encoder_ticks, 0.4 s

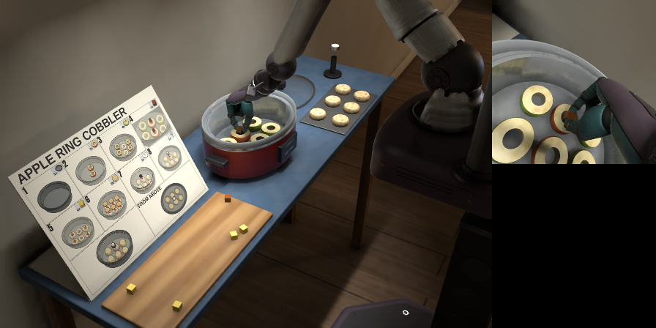R joints 10 53 7 105 -3 -14 -7, 584 -8 78, 0 0 -100, 100 5 0, 3, tips 15 34 125, 16 60 126, 6 45 65, -10 42 58, -21 41 52. Torso joints 779. Base. Camera -172 1027 890, 47 -66 -59, -82 -57 -2
2164,2645,2131,3247,2016,1886,1963,3,15,34,125,16,60,126,6,45,65,-10,42,58,-21,41,52,779,0,0,2048

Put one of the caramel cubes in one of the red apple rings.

2166,2650,2132,3243,2015,1885,1963,0,16,43,123,17,50,124,6,45,65,-10,42,57,-21,41,52,779,0,0,2048
